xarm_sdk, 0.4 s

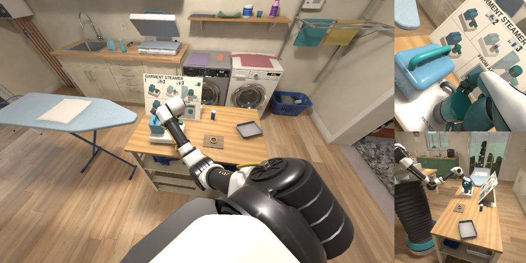R 581 -286 136, 0 1 -100, 93 -37 0, 58, tips 15 11 124, 24 83 125, 6 83 126, -10 40 66, -22 39 59. Base. Head -38 49. Camera 53 -51 696, 52 -40 -76, -61 -79 0
arm.set_servo_cartesian([581.1, -285.7, 136.1, -179.8, -0.6, 68.0])
arm.set_gripper_position(510)
arm.move_thumb(15.5, 10.5, 124.5)
arm.move_index(23.8, 82.9, 125.4)
arm.move_middle(5.9, 83.4, 125.5)
arm.move_ring(-9.8, 40.5, 65.9)
arm.move_little(-21.8, 39.5, 59.3)
base.move(0.0, 0.0, 0.0)
head.move(-37.8, 49.1)

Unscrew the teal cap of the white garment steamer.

arm.set_servo_cartesian([582.6, -286.8, 134.7, -179.9, 0.2, 16.1])
arm.set_gripper_position(508)
arm.move_thumb(15.4, 10.2, 124.5)
arm.move_index(24.2, 83.3, 125.5)
arm.move_middle(6.0, 83.5, 125.5)
arm.move_ring(-9.9, 40.0, 65.9)
arm.move_little(-21.7, 39.5, 59.5)
